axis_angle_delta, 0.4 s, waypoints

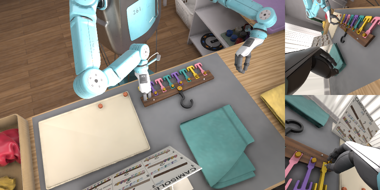R 336 -233 45, 0 0 -100, 70 -71 0, 8, tips 15 35 124, 24 57 126, 6 59 125. L 634 96 147, 44 -26 -86, 34 93 -10, 10, tips 15 -34 124, 21 -59 125, 4 -59 125. Base. Camera 651 -587 880, -34 35 -87, 77 63 -5

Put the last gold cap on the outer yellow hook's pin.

right position: 0.1 0.4 -0.4; rotation: 0.12 -0.14 -0.98 0.3; gripper: 0.0; thumb: 0.1 0.7 -0.2; index: -0.1 -0.4 -0.1; middle: 0.0 -0.3 -0.1
left position: 0.0 0.0 0.0; gripper: 1.0; thumb: 0.0 0.0 0.0; index: 0.0 0.0 0.0; middle: 0.0 0.0 0.0
